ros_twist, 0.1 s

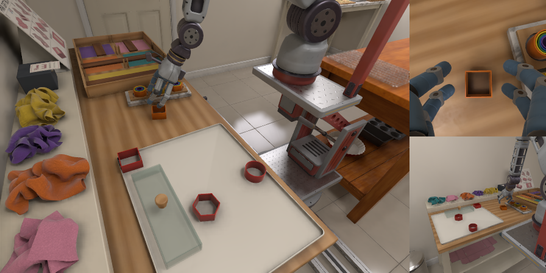R 731 -163 929, 49 -16 -86, -31 -95 0, 69, tips 18 -43 146, 18 42 147, -18 43 147, -18 -43 147. Base. Camera 914 527 1359, -37 -65 -67, -88 47 4

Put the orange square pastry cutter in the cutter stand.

twist: {linear: {x: 0.027, y: -0.010, z: -0.017}, angular: {x: 0.34, y: 0.96, z: -0.01}}
gripper: {position: 0.069}
thumb: {thumb_x: 0.000, thumb_y: 0.000, thumb_z: 0.000}
index: {index_x: 0.000, index_y: 0.000, index_z: 0.000}
middle: {middle_x: 0.000, middle_y: 0.000, middle_z: 0.000}
ring: {ring_x: 0.000, ring_y: 0.000, ring_z: 0.000}
cmd_vel: {linear: {x: 0.000, y: 0.000}, angular: {z: 0.00}}
